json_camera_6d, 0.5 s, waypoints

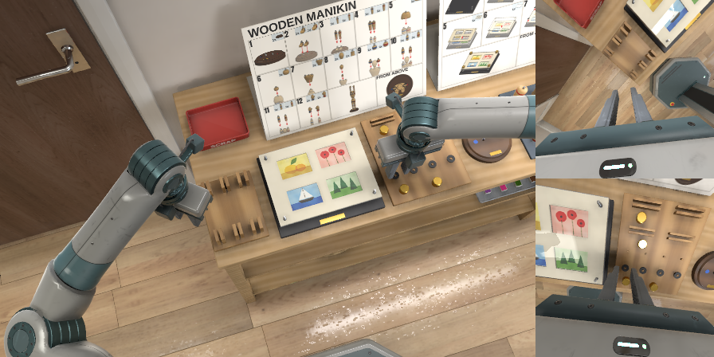R 299 -20 1250, 5 35 94, 96 -28 6, 27. L -160 75 1092, 5 35 93, 91 36 -19, 29. Base. Camera 1233, -5 -35 -94
{"right": {"position": [0.299, -0.020, 1.250], "rotation": [-0.283, -0.893, 0.350, 0.958, -0.282, 0.055], "gripper": 0.027}, "left": {"position": [-0.160, 0.075, 1.092], "rotation": [0.404, -0.863, 0.303, 0.913, 0.361, -0.188], "gripper": 0.029}, "base": [0.000, 0.000, 0.000]}

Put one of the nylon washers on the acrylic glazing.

{"right": {"position": [0.303, -0.010, 1.276], "rotation": [-0.283, -0.892, 0.353, 0.958, -0.280, 0.059], "gripper": 0.027}, "left": {"position": [-0.159, 0.076, 1.094], "rotation": [0.406, -0.861, 0.305, 0.912, 0.364, -0.187], "gripper": 0.029}, "base": [0.000, 0.000, 0.000]}
